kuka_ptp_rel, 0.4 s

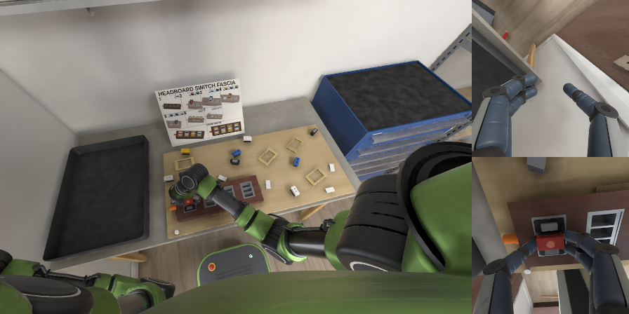R joints -41 6 97 29 -75 131, 396 126 75, 1 0 -100, -1 -100 0, 41, tips 0 -29 146, 12 29 147, -12 29 147. L joints 63 -6 138 -44 -101 -122, 159 570 248, 2 24 -97, -75 64 14, 40, tips 0 29 146, 12 -28 147, -12 -28 147. Torso joints 709. Base. Head -14 59. Camera 98 -14 879, 50 -12 -86, -24 -97 0

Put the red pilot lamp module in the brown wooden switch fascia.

R: PTP_REL {A1 0.01, A2 -0.06, A3 -0.71, A4 0.11, A5 0.67, A6 -0.40}
R: GRIP(38.0)
